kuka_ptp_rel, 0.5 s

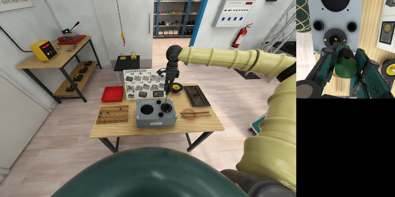R joints 106 52 79 119 -80 -88 -8, 632 -191 318, 0 -1 -100, 96 -28 0, 31. Torso joints 750. Base. Head -5 48. Camera 128 -8 777, 67 -6 -74, -9 -100 0

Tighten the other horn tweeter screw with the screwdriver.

PTP_REL {A1 1.48, A2 -0.01, A3 -1.89, A4 -0.26, A5 0.43, A6 0.86, A7 54.24}
GRIP(0.2)
